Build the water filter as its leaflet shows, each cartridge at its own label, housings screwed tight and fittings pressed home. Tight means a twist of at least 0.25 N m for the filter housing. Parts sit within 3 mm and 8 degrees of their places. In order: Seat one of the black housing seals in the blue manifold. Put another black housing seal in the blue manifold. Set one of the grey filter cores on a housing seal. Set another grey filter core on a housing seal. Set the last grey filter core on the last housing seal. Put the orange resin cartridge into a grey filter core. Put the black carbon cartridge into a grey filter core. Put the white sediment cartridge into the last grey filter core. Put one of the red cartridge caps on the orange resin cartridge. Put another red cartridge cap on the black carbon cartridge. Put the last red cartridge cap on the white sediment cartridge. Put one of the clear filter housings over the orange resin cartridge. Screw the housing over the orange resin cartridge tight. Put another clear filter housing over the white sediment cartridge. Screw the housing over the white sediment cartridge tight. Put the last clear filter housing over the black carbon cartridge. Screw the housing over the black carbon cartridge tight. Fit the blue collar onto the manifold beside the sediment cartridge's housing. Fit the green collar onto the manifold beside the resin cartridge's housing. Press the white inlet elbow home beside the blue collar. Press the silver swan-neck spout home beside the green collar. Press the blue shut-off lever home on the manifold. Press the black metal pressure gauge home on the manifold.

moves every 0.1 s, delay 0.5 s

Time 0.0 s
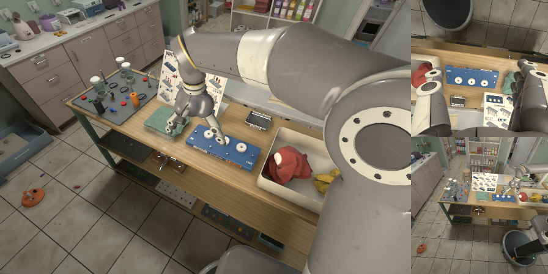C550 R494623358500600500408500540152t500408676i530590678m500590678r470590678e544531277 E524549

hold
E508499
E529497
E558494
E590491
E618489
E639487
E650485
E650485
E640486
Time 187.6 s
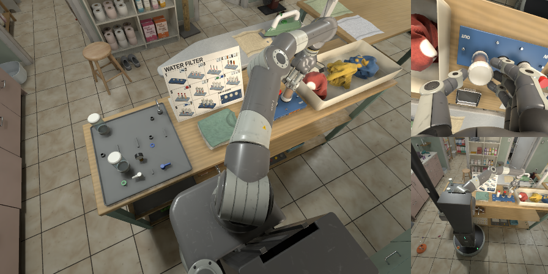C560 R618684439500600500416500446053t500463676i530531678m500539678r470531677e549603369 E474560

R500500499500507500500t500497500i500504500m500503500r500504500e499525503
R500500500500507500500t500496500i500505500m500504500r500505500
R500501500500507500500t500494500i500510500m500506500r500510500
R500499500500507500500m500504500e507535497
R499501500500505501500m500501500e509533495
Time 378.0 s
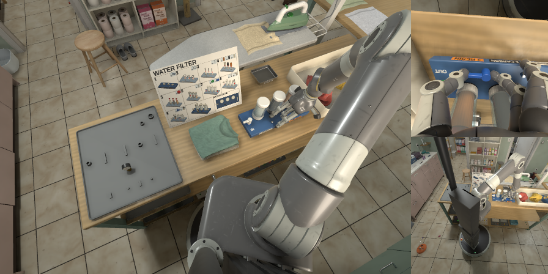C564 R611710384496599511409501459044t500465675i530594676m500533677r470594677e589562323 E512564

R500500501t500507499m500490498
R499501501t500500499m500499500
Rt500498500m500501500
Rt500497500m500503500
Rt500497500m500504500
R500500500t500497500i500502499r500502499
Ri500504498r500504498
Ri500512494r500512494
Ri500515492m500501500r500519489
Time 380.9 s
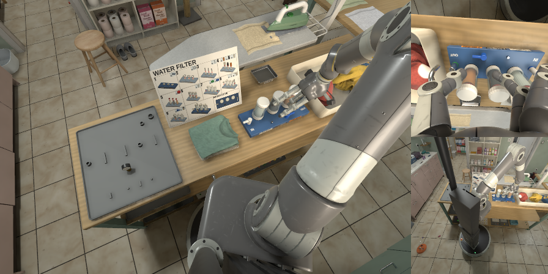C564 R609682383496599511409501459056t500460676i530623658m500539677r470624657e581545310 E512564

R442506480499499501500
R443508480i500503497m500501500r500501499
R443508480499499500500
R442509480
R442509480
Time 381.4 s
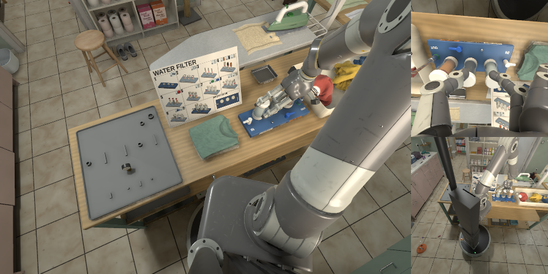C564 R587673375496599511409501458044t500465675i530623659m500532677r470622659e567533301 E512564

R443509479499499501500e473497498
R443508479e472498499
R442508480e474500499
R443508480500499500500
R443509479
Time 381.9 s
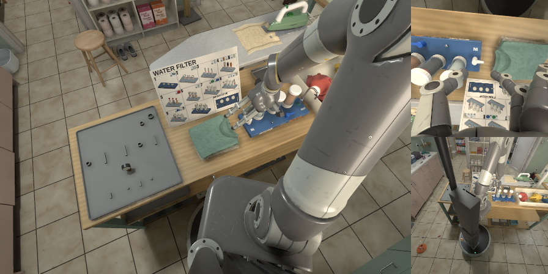C564 R552677363496599510410501457049t500463676i530622659m500535678r470625657e554529297 E512564

R443509480
R442509480499499501500
R443508480
R443508480500498500500
R443509479
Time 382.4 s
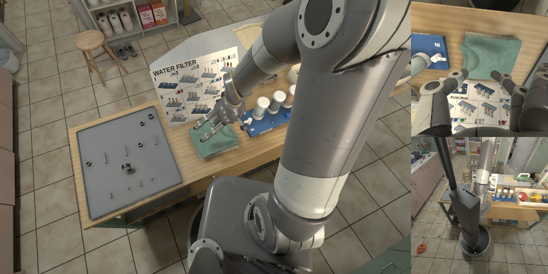C564 R520682352496600509410500456049t500463676i530622659m500535678r470625657e538529296 E512564

R442508479
R443508480e464511492
R443509480499499501500e464513492
R443509479
R443508480
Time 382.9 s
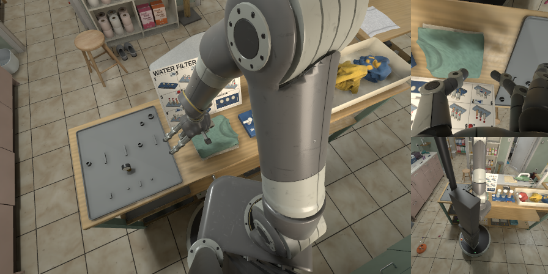C564 R491686342496600508410500456049t500463676i530622659m500535678r470625657e519532295 E512564

R443508480500499501500
R442508479
R443509480500499500500
R445508481
R449508481500499501500
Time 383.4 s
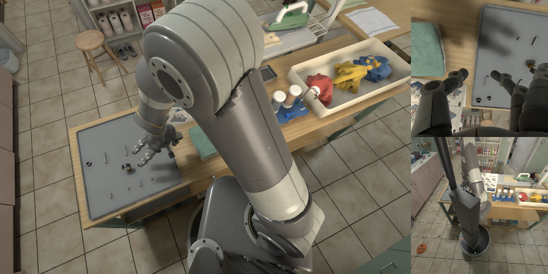C564 R456692329496600508411500454049t500463676i530622659m500535678r470625657e499539291 E512564

R460507485
R476506491500499501500
R488504496
R495502499
hold
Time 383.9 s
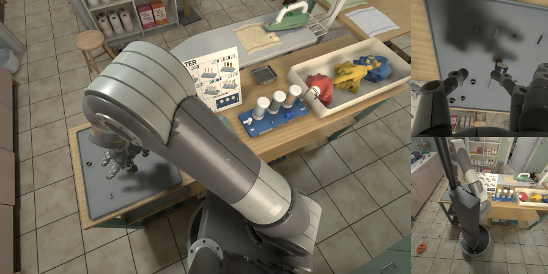C564 R425697318497600508412501453049t500463676i530622659m500535678r470625657e481550285 E512564

hold
hold
hold
hold
hold
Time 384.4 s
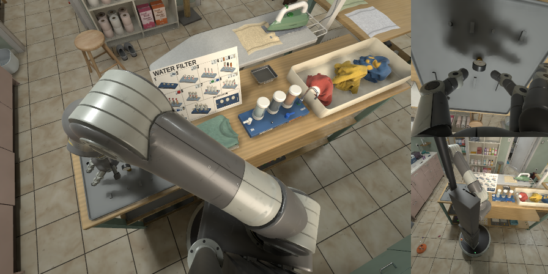C564 R411700314496600507412501452049t500463676i530622659m500536678r470625657e474557283 E512564

R501505499
R501511499
R501516500
R500518500t500505500i500502498m500495500
R501515500t500511500m500488500e492510499
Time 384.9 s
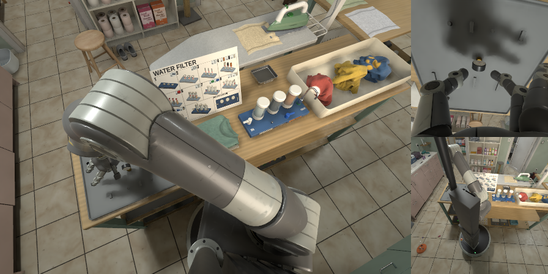C564 R411700314496600507412500452049t500463676i530622659m500536678r470625657e475557283 E512564

R500510500t500504499i500502498m500494499r500499501
R500505499t500503500i500503497m500497500r500500501
Rt500502499m500498499
R501500501t500507499i500502498m500490498r500497503
Rt500511497i500498502m500484495r500494505
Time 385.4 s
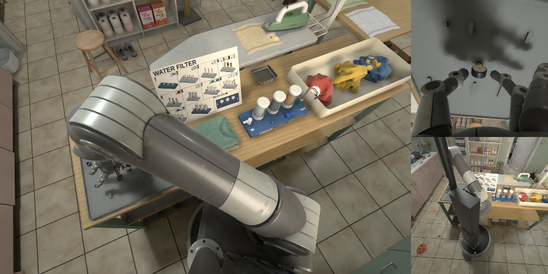C564 R412707313496600507412500452045t500465676i530622660m500533678r470625657e472561284 E512564

R500499500t500512496i500494505m500482494r500491507
R500492500t500511497i500492506r500491507
R501485500t500511497i500492506r500492506
R508479502i500494504r500492505
R518478506i500494504r500492505
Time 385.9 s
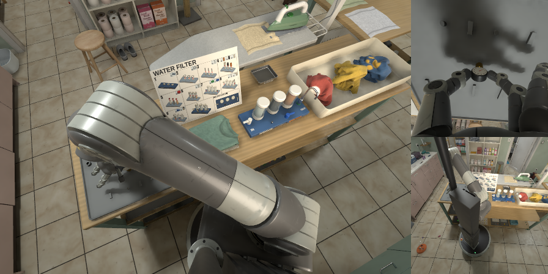C564 R412709313496600507412500452032t500470676i530620661m500526678r470623659e470563284 E512564

R534480512i500495503r500492505
R549484517i500494503r500492505
R556489519i500495503r500492504
R558493519i500495503
R559496519i500494503r500496502
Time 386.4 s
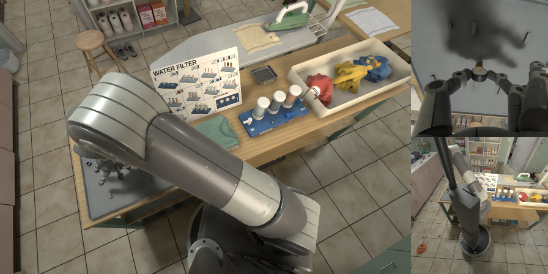C564 R414702314496600508412500452031t500471675i530610669m500526678r470610669e474558283 E512564

R559497520i500497502r500496502
R559498521
R559499520i500498501r500497501
R559500520i500500499
R559500520e529493513
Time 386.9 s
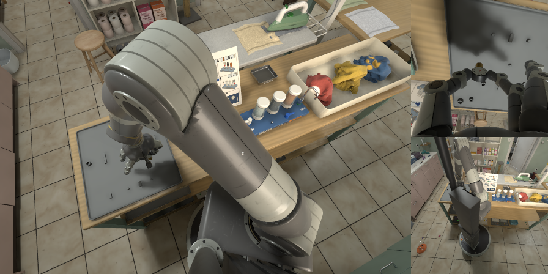C564 R442696324495600508412500452031t500471675i530602673m500526678r470599675e489545288 E512564

R559500520i500499500
R559500520i500496502
R559500520
R559500520500500499500
R559500520
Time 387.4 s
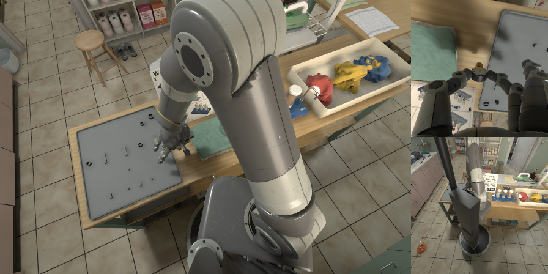C564 R475695335495600507412500452031t500471675i530599675m500526678r470594676e507538297 E512564

R559500520
R559500520
R559500520
R559500520
R559500520
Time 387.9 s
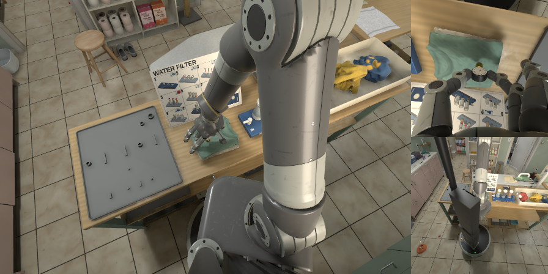C564 R507695346496600507412500452031t500471675i530596676m500526678r470594676e527536305 E512564

R559500520e536506503
R559500520e534508502
R559500520e535509502
R558501519e535511501
R555501518e531511501
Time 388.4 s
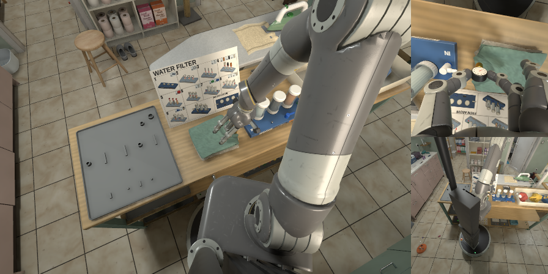C564 R537695356496600507412500452031t500471675i530596676m500526678r470594676e550537310 E512564

R548501516
R534501512
R519501507
R508500503
R503500501
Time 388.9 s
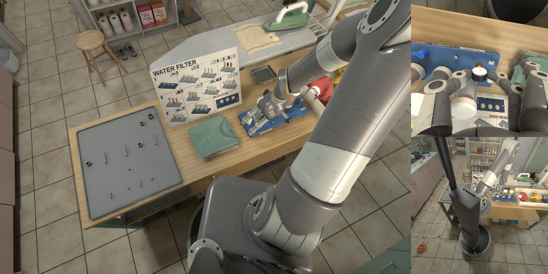C564 R572696368496600507412500452031t500471675i530596676m500526678r470594676e571542311 E512564

hold
hold
hold
hold
hold
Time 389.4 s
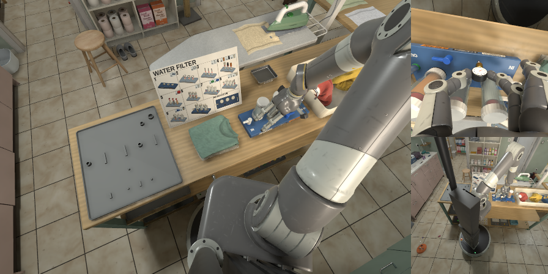C564 R586696372496600507412500452031t500471675i530596676m500526678r470594676e581546312 E512564

R500502500
R500505501499501501500
R500507501
R501507500500501500500
R500508500
R500508500
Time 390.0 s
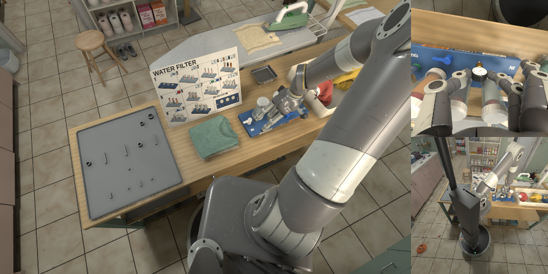C564 R586696372496600507412500452031t500471675i530596676m500526678r470594676e581546312 E512564

R500508500
R500506500
R500503499
hold
R500500500
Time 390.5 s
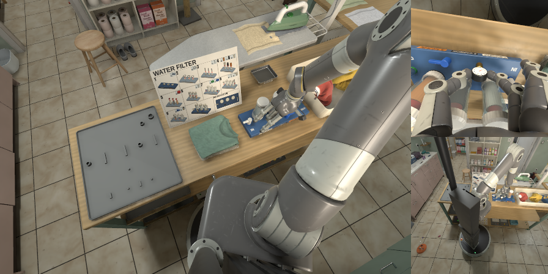C564 R586700373496600507412499453031t500471675i530596676m500526678r470594676e582549314 E512564

hold
R500500500
hold
R500502500t500515495m500476491
R500504500t500516495m500475491
